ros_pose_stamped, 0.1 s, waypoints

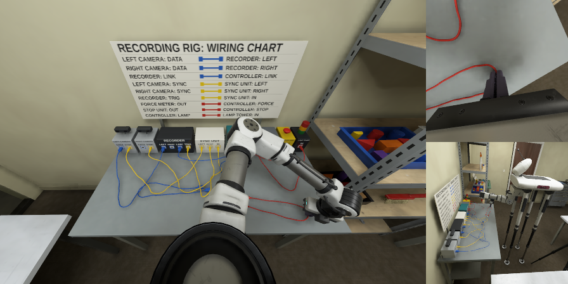R 457 -412 27, 16 -7 -98, -38 -92 0, 2. Base. Head 0 46. Camera 251 0 676, 70 0 -72, 0 -100 0
pose: {position: {x: 0.4570, y: -0.4124, z: 0.0267}, orientation: {x: 0.977, y: -0.195, z: 0.087, w: 0.017}}
gripper: {position: 0.0024}
base: {forward: 0.0000, left: 0.0000, turn_left: 0.000}
head: {pan: 0.000, tilt: 0.798}

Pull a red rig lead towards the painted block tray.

pose: {position: {x: 0.4539, y: -0.4199, z: 0.0182}, orientation: {x: 0.977, y: -0.195, z: 0.088, w: 0.019}}
gripper: {position: 0.0304}
base: {forward: 0.0001, left: 0.0005, turn_left: 0.000}
head: {pan: 0.002, tilt: 0.798}
